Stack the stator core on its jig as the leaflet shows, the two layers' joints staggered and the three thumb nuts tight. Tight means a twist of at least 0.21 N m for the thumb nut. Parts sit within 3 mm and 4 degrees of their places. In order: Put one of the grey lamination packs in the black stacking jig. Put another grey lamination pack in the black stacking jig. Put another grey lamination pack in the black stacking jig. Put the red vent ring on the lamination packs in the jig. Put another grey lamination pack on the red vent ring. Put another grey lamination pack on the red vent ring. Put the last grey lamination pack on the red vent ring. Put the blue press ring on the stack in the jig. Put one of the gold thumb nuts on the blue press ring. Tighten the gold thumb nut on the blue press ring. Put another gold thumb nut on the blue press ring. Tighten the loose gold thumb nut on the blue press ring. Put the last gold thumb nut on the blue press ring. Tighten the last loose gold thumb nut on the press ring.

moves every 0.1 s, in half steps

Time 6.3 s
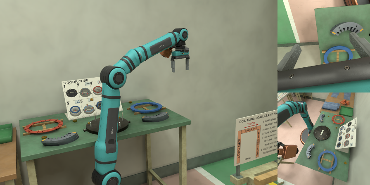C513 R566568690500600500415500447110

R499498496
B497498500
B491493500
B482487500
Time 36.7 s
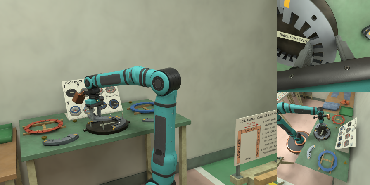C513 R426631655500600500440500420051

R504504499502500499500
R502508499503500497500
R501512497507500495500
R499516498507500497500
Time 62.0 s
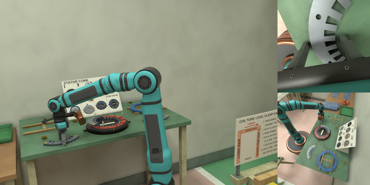C513 R381653617501600500455500590070

hold
hold
R503498501500500500460
R503498501500500500460
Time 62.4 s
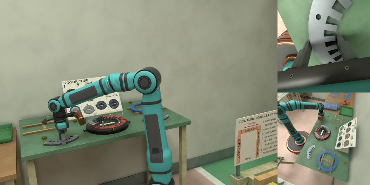C513 R381653617501600500455500590051

R502498499500500500460
R502498499501500502490
R502496499501500502490
R502484499500500500490
R502466499
R504432500
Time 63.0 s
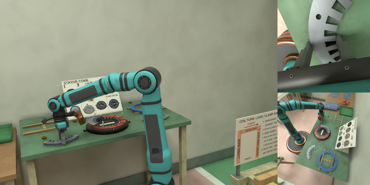C513 R381651617501600500456501590051

R510400503501500502500
R531378514
R558380530
R595410548501502502500
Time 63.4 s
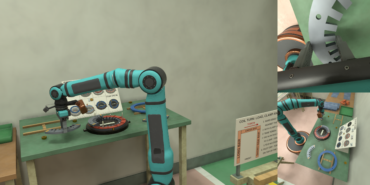C513 R387634619500600500455500590051

R624446563
R644476572500504500500
R652490575
R655496577502504499500
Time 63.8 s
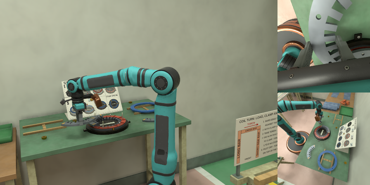C513 R409630631500600499457501590051

R655498577502504499500
R655498578502504499500
R653498577502504499500
R644498572502504499500
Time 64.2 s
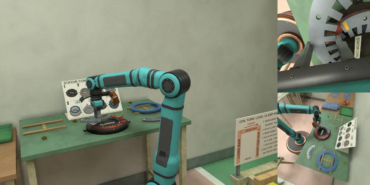C513 R434631644499600499459501591051

R628500563
R599498548504504499500
R568498532
R539496518
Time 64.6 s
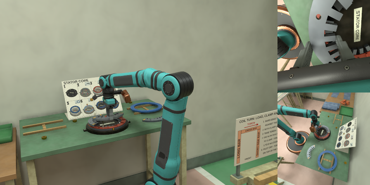C513 R450631652500600500461500592051

hold
hold
hold
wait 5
R499496498
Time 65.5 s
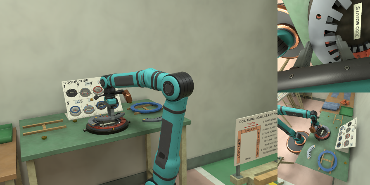C513 R451632652500600500461500592051

R499500498
R501506497502500499500
R501508497504500500500
R501512497507500502500
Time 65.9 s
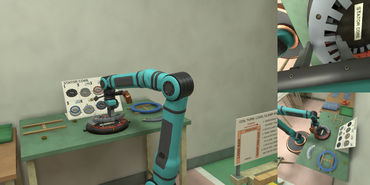C513 R451633652500600501461499592051

R501516497509500501500
R503518497
R503518497
R503514497
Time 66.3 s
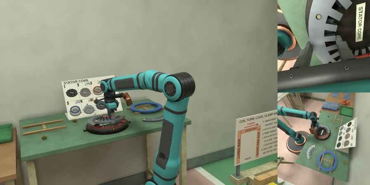C513 R451637652500600504461496592051

R501512497
R502510499498498501500
R500510500496498500500
R500512500493498498500
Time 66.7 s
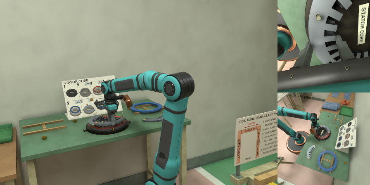C513 R451640652500600502460498592051

R500514500495500498500
R502512499
R502508499
hold
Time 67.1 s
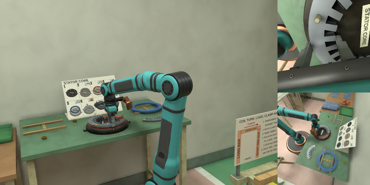C513 R451643652501600500460500592051

hold
hold
R501500497500500500518
hold
hold
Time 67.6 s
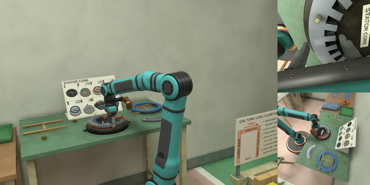C513 R451643652501600500460500592069

hold
R500492500
R500482500
R504460500
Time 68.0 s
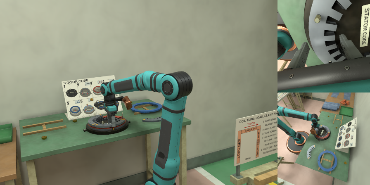C513 R451642652501600500460500592069

R511434502
R533424515
R568434534
R603456553500502500500
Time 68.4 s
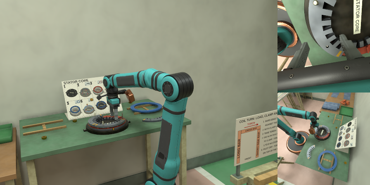C513 R457631656501600500460500592069

R625478564
R634490567500502500500
R637496570500502500500
R639498570
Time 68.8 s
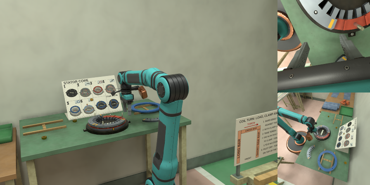C513 R479629667500600499462500592069

R640500571
R639506570501502497500
R639514570
R637526568501502497500
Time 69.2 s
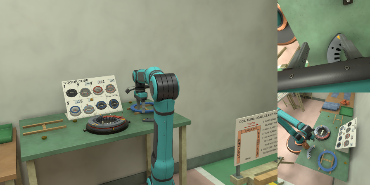C513 R501631679499600499462500593069

R634540567
R624550563501502497500
R608552556
R586544542
